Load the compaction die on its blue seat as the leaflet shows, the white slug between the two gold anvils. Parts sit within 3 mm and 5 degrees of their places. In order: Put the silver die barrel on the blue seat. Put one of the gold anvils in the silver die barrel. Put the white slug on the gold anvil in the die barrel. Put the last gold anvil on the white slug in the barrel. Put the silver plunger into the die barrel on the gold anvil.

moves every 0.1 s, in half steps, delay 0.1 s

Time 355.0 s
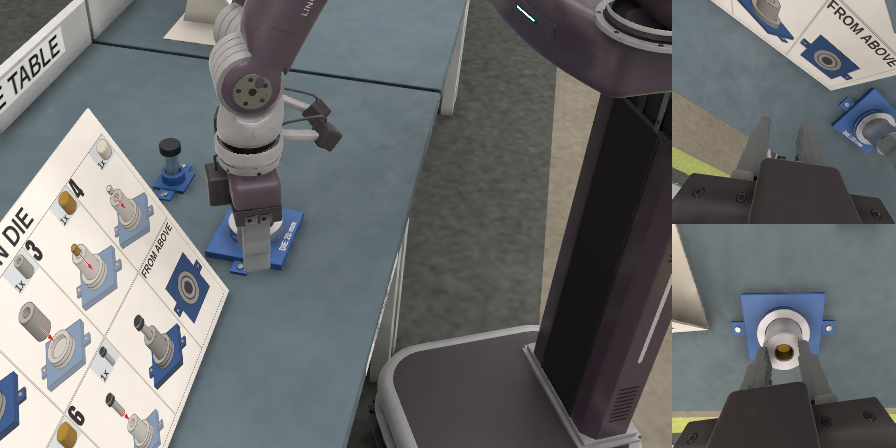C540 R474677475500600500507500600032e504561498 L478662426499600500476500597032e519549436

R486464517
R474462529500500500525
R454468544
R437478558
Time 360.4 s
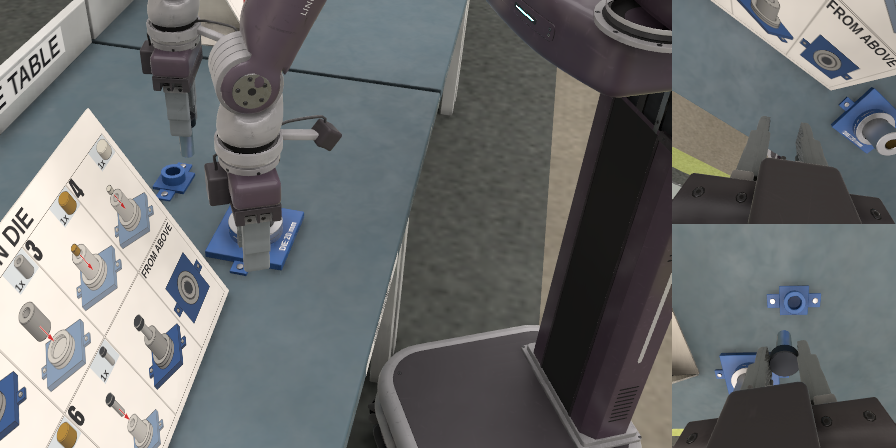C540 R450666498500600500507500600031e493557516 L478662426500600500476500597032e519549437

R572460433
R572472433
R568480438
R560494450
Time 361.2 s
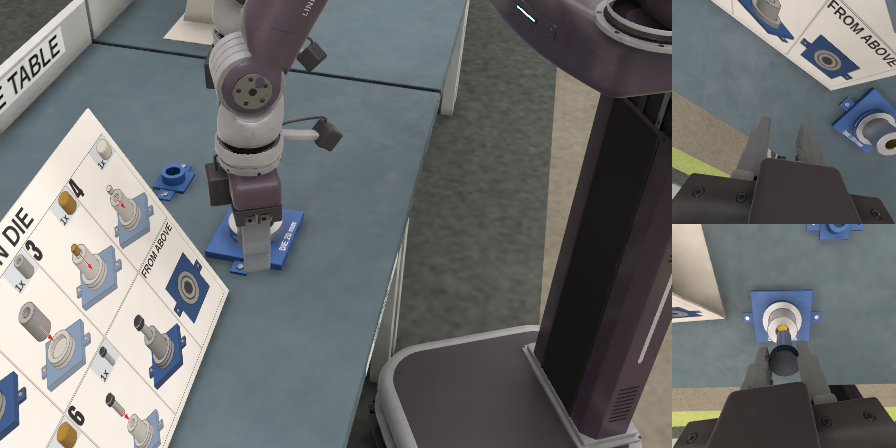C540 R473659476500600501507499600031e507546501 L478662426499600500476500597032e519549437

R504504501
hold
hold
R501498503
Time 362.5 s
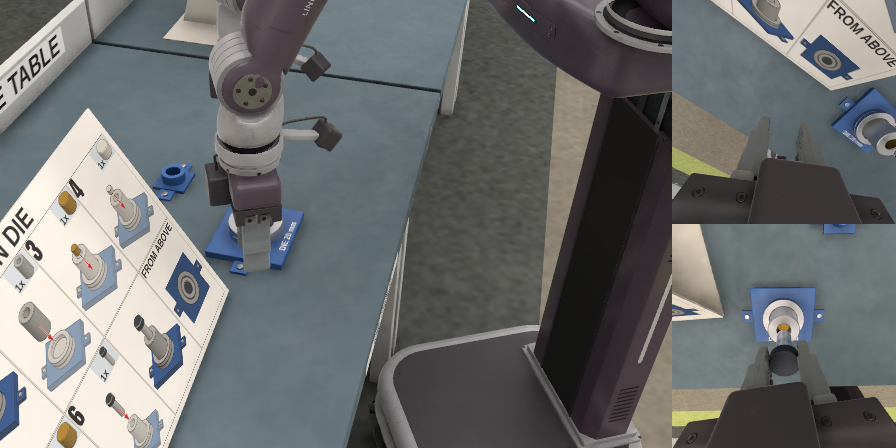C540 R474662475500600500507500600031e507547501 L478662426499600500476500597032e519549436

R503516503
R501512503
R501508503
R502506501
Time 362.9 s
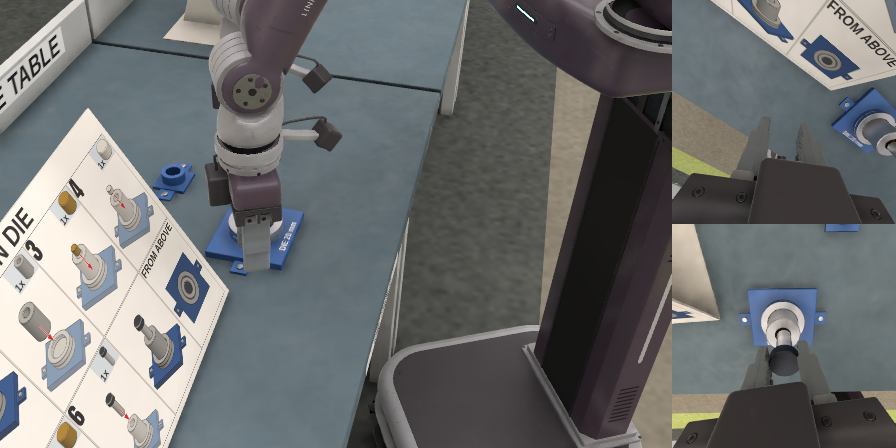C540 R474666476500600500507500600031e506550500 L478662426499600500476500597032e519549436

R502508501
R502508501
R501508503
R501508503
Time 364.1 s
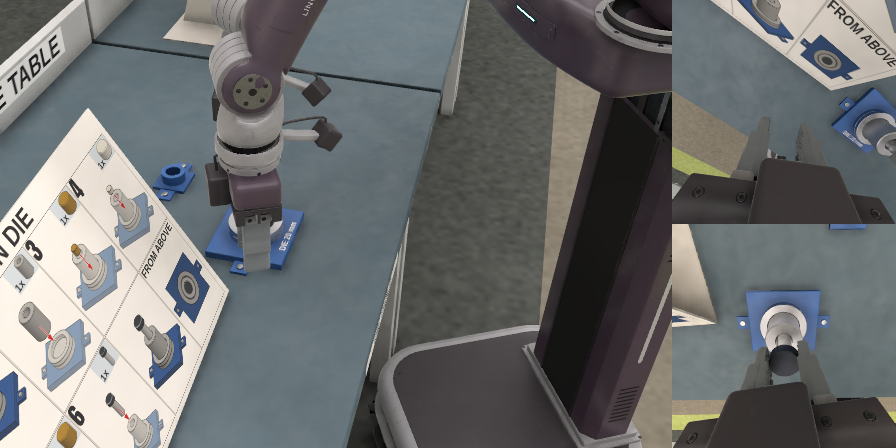C540 R474670475500600500507500600031e505554499 L478662426499600500476500597032e519549436

hold
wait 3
R503488503
R503474505
R504456506
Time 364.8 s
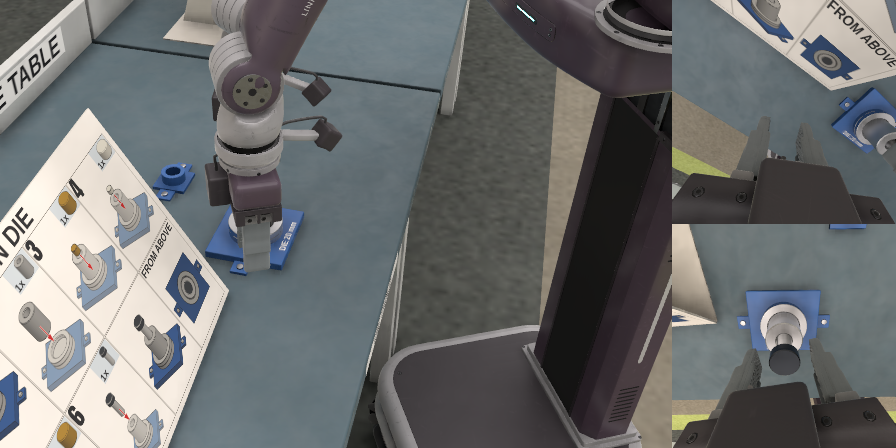C540 R474669475500600500507500600056e505554499 L478663426499600500476500597032e519549436

R510444509500500500538
R522438522
R535438536
R535446541501500498500
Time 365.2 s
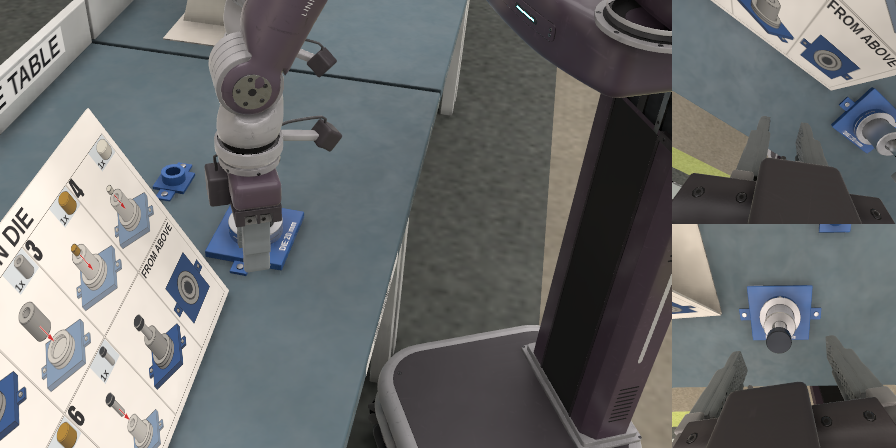C540 R476659477499600500507500600094e508544502 L478663426500600500476500597032e519549436

R530458537
R525470527
R517480518
hold
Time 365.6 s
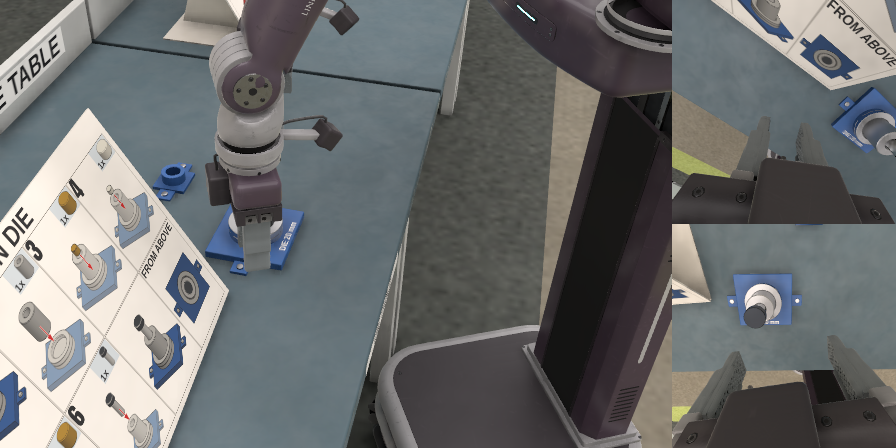C540 R483650485500600500507500600094e512533507 L478662426499600500476500597032e519549436

R503496503
hold
hold
hold
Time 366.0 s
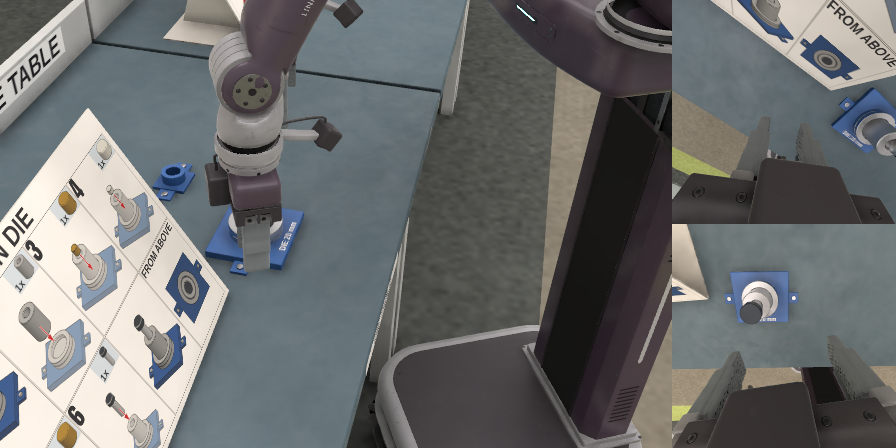C540 R484649485500600500507500600094e513532507 L478662426499600500476500597032e519549436

hold
hold
hold
hold
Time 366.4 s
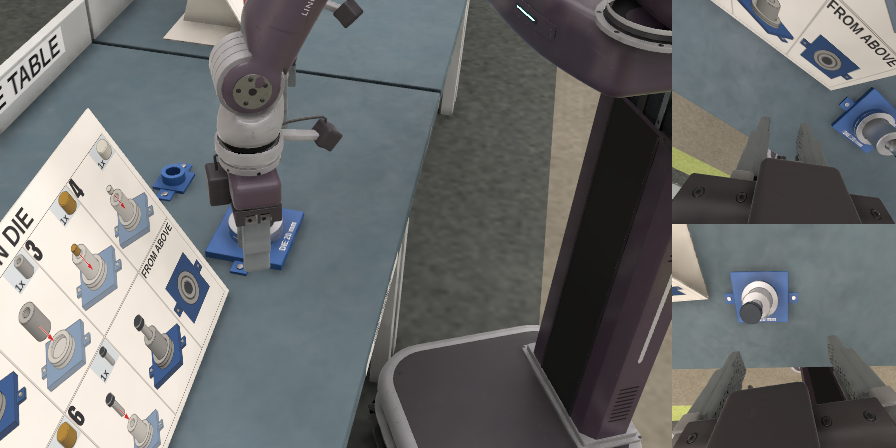C540 R484649485500600500507500600094e513532507 L478662426499600500476500597032e519549436

hold
hold
hold
hold
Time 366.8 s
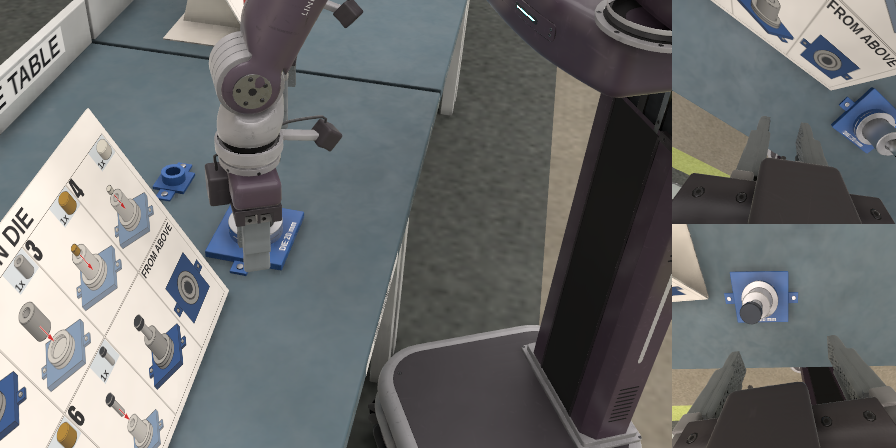C540 R484649485500600500507500600094e513532507 L478662426499600500476500597032e519549436

done
